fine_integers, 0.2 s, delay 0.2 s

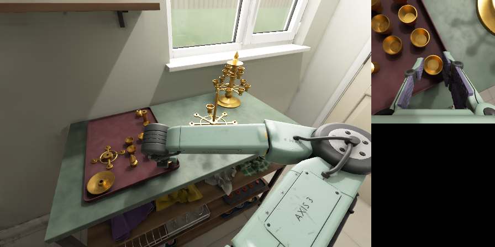R 633 66 39, 48 -1 -88, -2 -100 0, 36. Base. Camera 242 -1 520, 79 -1 -62, -1 -100 0
63259,6595,3875,30378,-305,7815,3595,0,0,0

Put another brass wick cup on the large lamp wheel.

63237,6613,7940,30377,-313,7809,2748,1,7,1
